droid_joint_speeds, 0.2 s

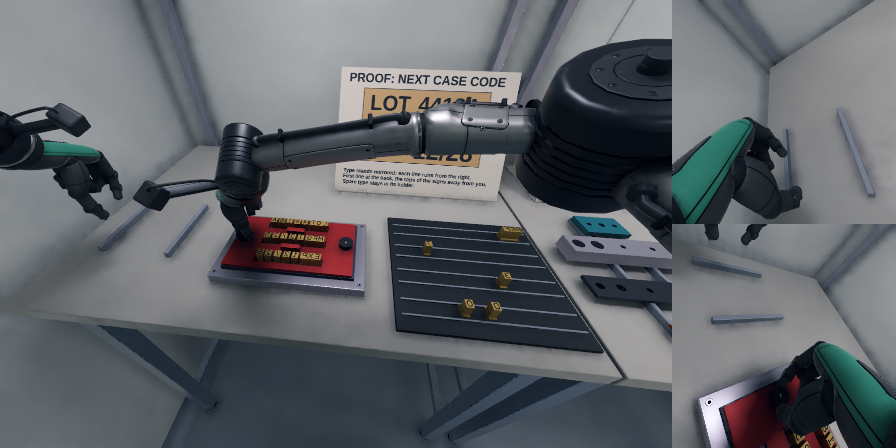R joints 117 5 -106 87 73 -55 63, 532 158 40, 0 0 -100, 87 49 0, 7, tips 6 31 123, 18 62 125, 6 44 63, -10 42 56, -22 42 51. L joints 84 79 -60 107 68 -73 37, 555 385 101, 0 0 -100, -99 -16 0, 26, tips 15 -18 124, 15 -75 125, 6 -43 74, -10 -40 66, -21 -39 60. Torso joints 180. Base. Camera 181 -3 372, 74 -4 -67, -5 -100 1

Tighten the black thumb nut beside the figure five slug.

[-0.05, 0.06, 0.04, 0.00, 0.06, 0.10, -0.30, 1.00, 0.006, 0.006, -0.002, 0.000, 0.000, 0.000, 0.000, 0.000, 0.000, 0.000, 0.000, 0.000, 0.000, 0.000, 0.000, 0.00, 0.00, 0.00, 0.00, 0.00, 0.00, 0.00, 0.73, 0.000, 0.000, 0.000, 0.000, 0.000, 0.000, 0.000, 0.000, 0.000, 0.000, 0.000, 0.000, 0.000, 0.000, 0.000, 0.000, 0.000, 0.000, 0.00]
